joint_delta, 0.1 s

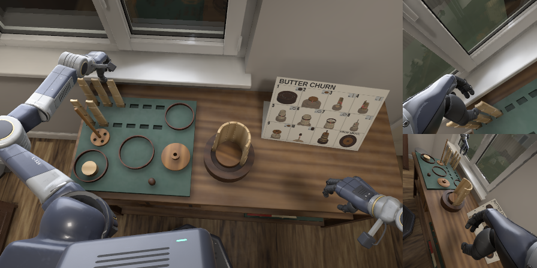R joints 91 97 -94 100 125 -61 -55, 404 -339 352, 0 0 -100, 57 82 0, 32, tips 15 23 124, 24 70 126, 6 70 125, -10 40 66, -22 38 59. L joints 67 89 -107 59 89 -39 14, 581 545 261, 0 0 -100, -95 -32 0, 31, tips 15 -24 124, 24 -70 125, 6 -70 126, -10 -40 66, -21 -39 59. Torso joints 731. Base. Camera 123 -34 1195, 36 14 -92, 38 -93 0

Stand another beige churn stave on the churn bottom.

R500500500500500500500500t500500500i499501500m500500500r500500500l500500500 L499494502493500503490500t500500500i500501500m500500500r500500500l500500499 B500500500
